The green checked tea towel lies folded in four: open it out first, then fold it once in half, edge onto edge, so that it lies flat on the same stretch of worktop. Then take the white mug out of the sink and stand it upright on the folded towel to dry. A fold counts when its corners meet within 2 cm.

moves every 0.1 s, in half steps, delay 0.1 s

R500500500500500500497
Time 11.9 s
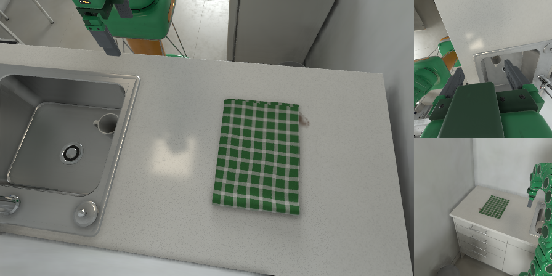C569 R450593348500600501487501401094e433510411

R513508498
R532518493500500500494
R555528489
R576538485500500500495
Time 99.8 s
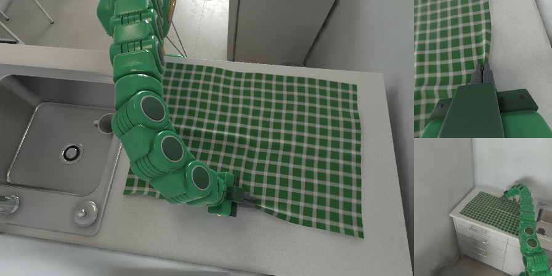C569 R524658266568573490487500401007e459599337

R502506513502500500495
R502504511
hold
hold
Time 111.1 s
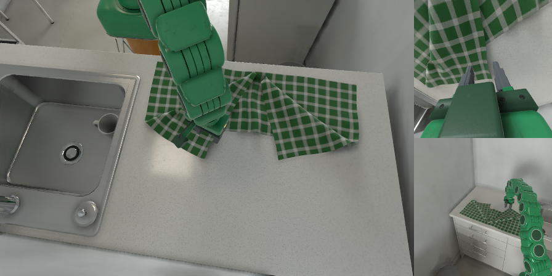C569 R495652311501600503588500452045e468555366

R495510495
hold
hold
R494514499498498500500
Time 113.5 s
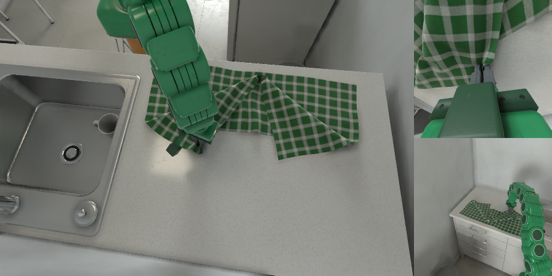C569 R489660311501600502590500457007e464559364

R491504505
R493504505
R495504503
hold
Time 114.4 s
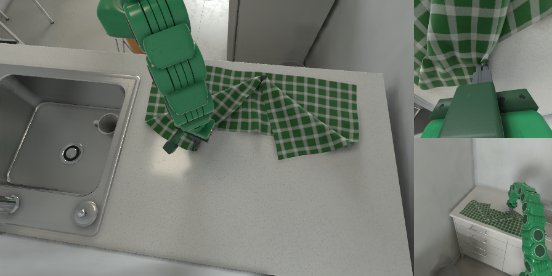C569 R487659312501600502590500456002e462558365

R489422528498516498500
R482420542498524498500
R476426553496530497500
R475444561496534497500
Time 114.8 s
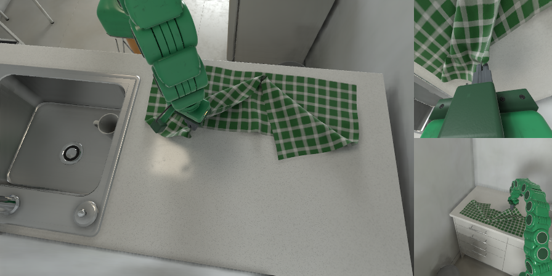C569 R485643318502600499584497445002e457545374

R475454563496536497500e476442567
R472466564496536497500e480450566
R473474562496536497500
R474484564496536497500
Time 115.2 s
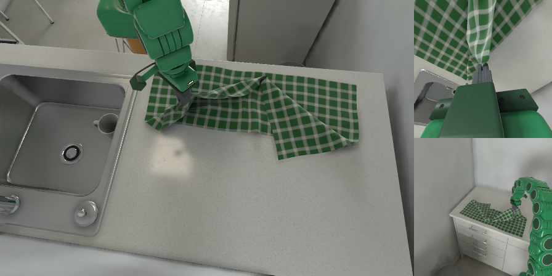C569 R479634332503600494567493426002e450532389

R474488564496538497500
R475494563496538497500
R474500564496536497500
R474508564496536499500
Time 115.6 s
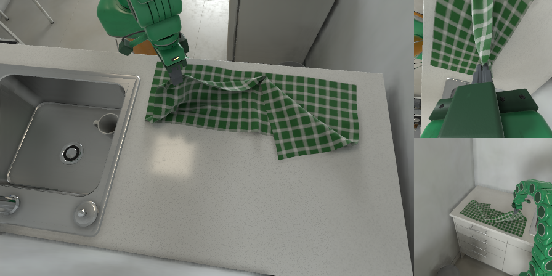C569 R473632347503599488541488409002e447524407

R474514564496536497500
R475524563496536497500
R475532563496536497500
R473542562494536499500
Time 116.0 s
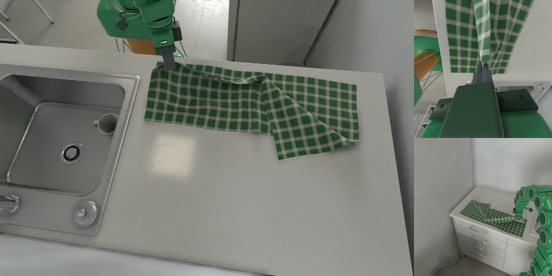C569 R468635359501599484518484403002e448523418

R475556559496534499500
R481562547498526498500
R488562534498518498500
R490558523498512500500
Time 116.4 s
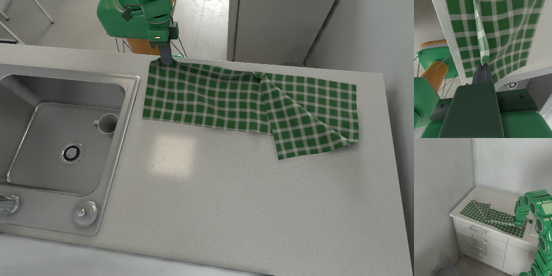C569 R463647372498598480494480402002e452527426

R494544513498508500500
R499524508
R499508504500502500500
hold
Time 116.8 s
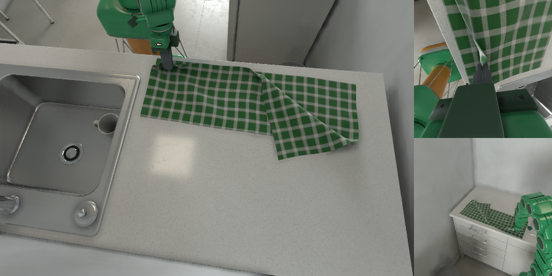C569 R461656375497598479487479403002e455533424

R500500500
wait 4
R502500500
hold
R500500500
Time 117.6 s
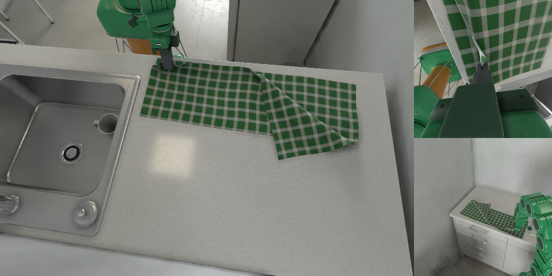C569 R462656375497598479487479403002e456533424

hold
R500500500500500500514
hold
hold
hold
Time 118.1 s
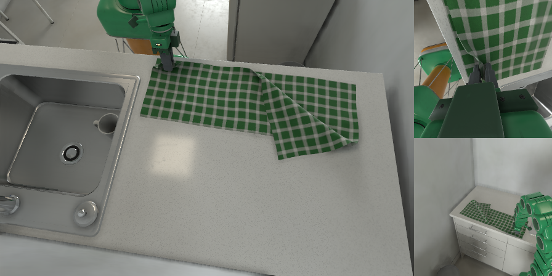C569 R462657375497598479487479403016e456533424

R500500500500500500516
hold
hold
hold
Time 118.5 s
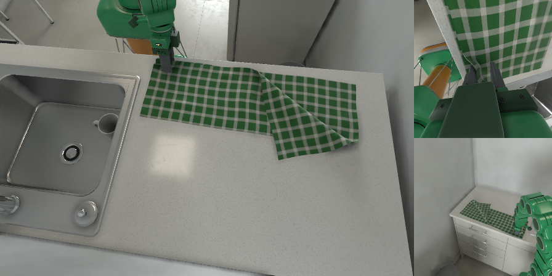C569 R462657375497598479487479403032e456533424

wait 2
R496500509504500499500
R492500525513500498500
R487500540518500499500
R483502552523500498500e471492491
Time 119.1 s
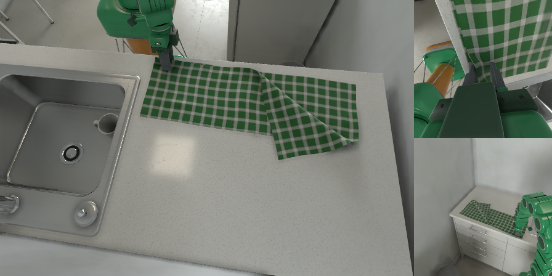C569 R461657379498599485487485402032e453532423

R497484542523502496500
R520450522519506497500
R542428493510508500500
R558426470504514499500
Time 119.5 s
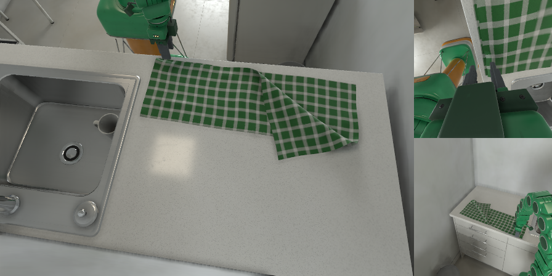C569 R462650386500600499484499401032e449529424

R569442453502522498500
R578466437500528498500
R580488429500534500503
R580498427500536498500
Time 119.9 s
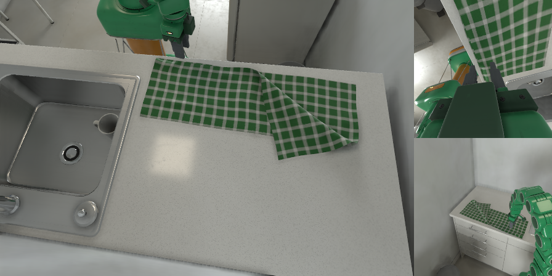C569 R477640375500600500467500405032e458525422

R583498421496538497500
R581500423498538498500
R580500425498538498503e559536452
R580500425497538495500
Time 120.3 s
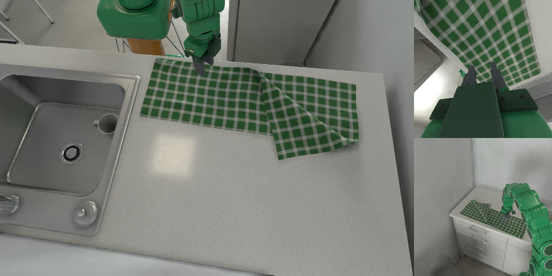C569 R495640358499600501442500418039e473531411

R580500425497538495500
R580502425498538498500
R578500427498536498504
R576500428497536495500
